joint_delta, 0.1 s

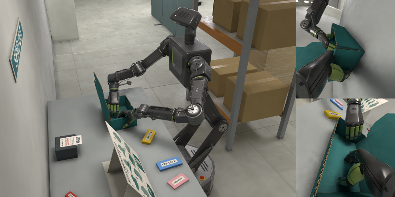R joints 46 16 -47 81 63 -72 -35, 507 -2 17, 2 1 -100, 24 97 1, 59, tips 15 8 124, 20 82 125, 4 82 125, -13 83 122, -28 85 109. L joints 50 56 -71 103 82 -29 -66, 508 168 27, 58 -6 -81, 0 100 -8, 6, tips 18 -36 124, 23 -56 124, 4 -58 124, -12 -60 121, -27 -62 109. Torso joints 460. Base. Camera 792 1600 1119, -25 -81 -53, -95 31 -1

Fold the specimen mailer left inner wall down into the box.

R490499497488499510488485t501505500i501499500m500500501r500500500l500499500 L482497492501436529518494t500497499i500500500m500499500r500501500l501500500 T499 B500500500
